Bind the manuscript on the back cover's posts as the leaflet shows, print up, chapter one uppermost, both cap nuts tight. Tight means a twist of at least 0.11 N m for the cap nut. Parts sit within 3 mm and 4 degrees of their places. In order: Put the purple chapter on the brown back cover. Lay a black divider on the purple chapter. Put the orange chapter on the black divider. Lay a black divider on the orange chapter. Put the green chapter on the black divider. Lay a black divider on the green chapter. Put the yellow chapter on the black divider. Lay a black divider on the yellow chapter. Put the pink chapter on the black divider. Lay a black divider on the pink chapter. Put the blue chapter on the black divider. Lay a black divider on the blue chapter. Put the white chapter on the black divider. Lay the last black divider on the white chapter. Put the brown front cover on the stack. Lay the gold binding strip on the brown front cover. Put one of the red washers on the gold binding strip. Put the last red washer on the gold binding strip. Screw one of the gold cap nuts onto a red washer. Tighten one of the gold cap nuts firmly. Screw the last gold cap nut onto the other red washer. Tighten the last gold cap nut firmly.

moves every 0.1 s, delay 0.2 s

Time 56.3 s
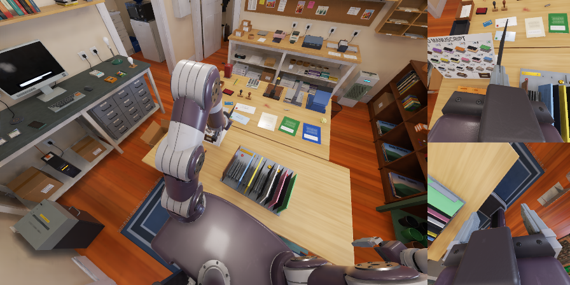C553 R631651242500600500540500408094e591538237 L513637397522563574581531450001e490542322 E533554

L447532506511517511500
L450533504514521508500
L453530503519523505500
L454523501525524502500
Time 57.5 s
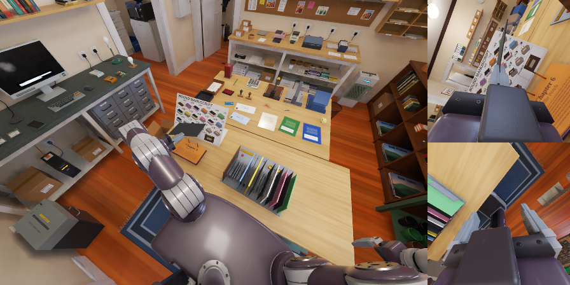C554 R631651242500600500540500408094e591538237 L451670391578500562516597480001e423607338 E533554

L502540498508505507500
L505527502505502505500
L505515502502500503500
L503507501
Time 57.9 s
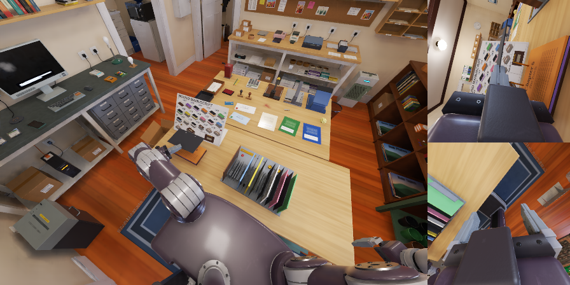C554 R631651242500600500540500408094e591538237 L447690385586498550503600498001e423634333 E533554

hold
hold
hold
hold
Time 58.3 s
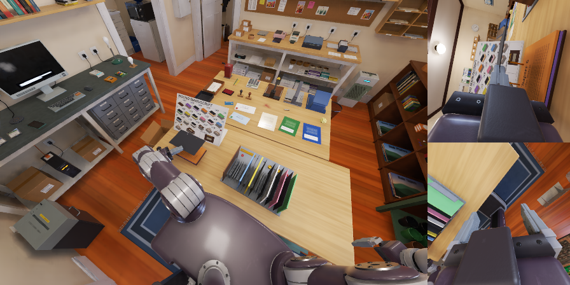C554 R631651242500600500540500408094e591538237 L448694386587500550500600500001e424637333 E533554

L500501500
L500503500
L500513499
L500522497
L500522498
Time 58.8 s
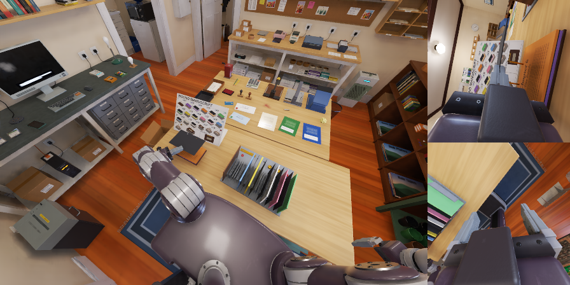C554 R631651242500600500540500408094e591538237 L447695386587500550500600500001e424638333 E533554

L500518499
L500514500
L500511500
hold
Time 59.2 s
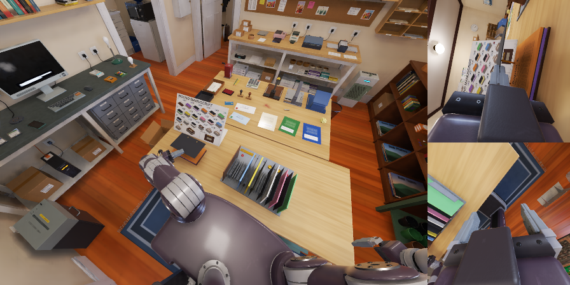C554 R631651242500600500540500408094e591538237 L448703385587500550500600500001e428649330 E533554

L500506500
hold
hold
L499503501
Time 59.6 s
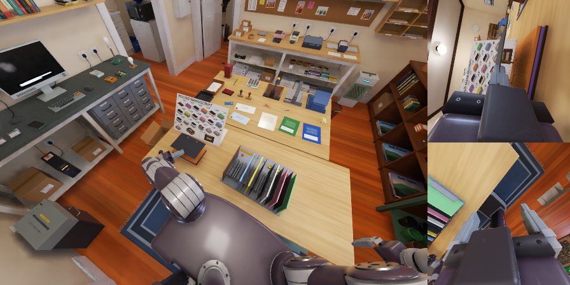C553 R631651242500600500540500408094e591538237 L448704385586498550501600502001e429653328 E533554

L498502502
hold
L498503500
L498504499
L499504498
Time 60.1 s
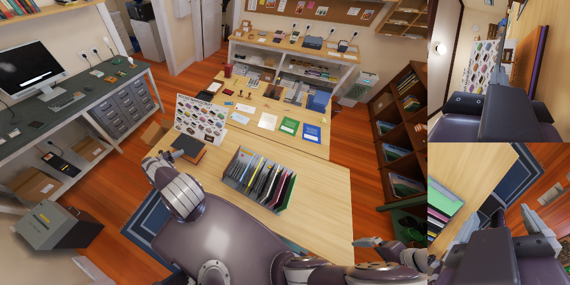C553 R631651242500600500540500408094e591538237 L447704386587499550501600502001e429653328 E533554

hold
L501502499
L501502499
L501503499
